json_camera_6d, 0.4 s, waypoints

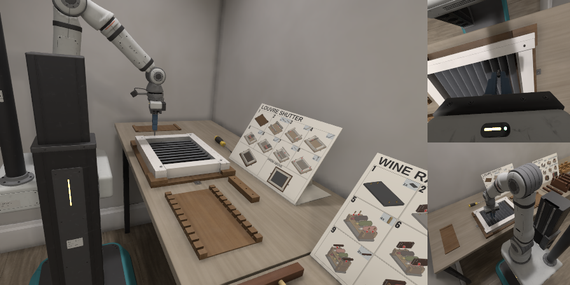R -264 -69 1114, -9 94 32, -30 -34 89, 8. Base. Camera 445, 9 -94 -32
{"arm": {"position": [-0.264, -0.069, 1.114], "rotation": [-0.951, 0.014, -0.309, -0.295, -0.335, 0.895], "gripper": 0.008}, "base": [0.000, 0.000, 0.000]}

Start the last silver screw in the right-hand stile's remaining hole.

{"arm": {"position": [-0.324, -0.083, 1.161], "rotation": [-0.904, 0.057, -0.423, -0.416, -0.336, 0.845], "gripper": 0.000}, "base": [0.000, 0.000, 0.000]}
